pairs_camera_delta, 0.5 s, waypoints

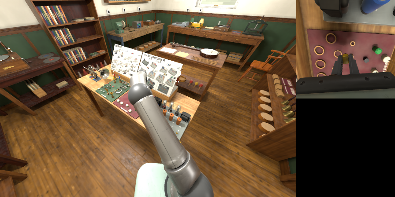R -45 -19 890, 1 69 72, -47 64 -61, 15. Head 5 46. Camera 718, 0 -70 -72

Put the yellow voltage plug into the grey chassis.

position x=+1 y=+20 z=-43 rotation rx=-0.5 ry=-22.7 rz=-23.1 grip=-6 | head pan=-0.1 tilt=+0.0
